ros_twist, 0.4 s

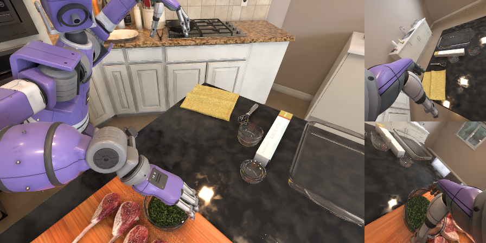R 370 -510 91, 0 0 -100, 94 -34 0, 96, tips 16 -22 118, 22 117 117, 4 115 121, -13 114 118. L 417 -53 358, 0 0 -100, -100 0 0, 96, tips 15 12 123, 21 -106 124, 4 -106 125, -13 -107 122. Camera 377 -720 553, 10 73 -67, 99 -12 1

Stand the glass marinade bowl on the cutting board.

right_twist: {linear: {x: 0.000, y: 0.000, z: -0.001}, angular: {x: 0.00, y: 0.00, z: 0.00}}
right_gripper: {position: 0.096}
right_thumb: {thumb_x: -0.005, thumb_y: -0.036, thumb_z: -0.027}
right_index: {index_x: 0.001, index_y: 0.033, index_z: -0.025}
right_middle: {middle_x: 0.000, middle_y: 0.034, middle_z: -0.029}
right_ring: {ring_x: 0.001, ring_y: 0.040, ring_z: -0.031}
left_twist: {linear: {x: 0.000, y: 0.000, z: 0.000}, angular: {x: 0.00, y: 0.00, z: 0.00}}
left_gripper: {position: 0.096}
left_thumb: {thumb_x: 0.000, thumb_y: 0.000, thumb_z: 0.000}
left_index: {index_x: 0.000, index_y: 0.000, index_z: 0.000}
left_middle: {middle_x: 0.000, middle_y: 0.000, middle_z: 0.000}
left_ring: {ring_x: 0.000, ring_y: 0.000, ring_z: 0.000}
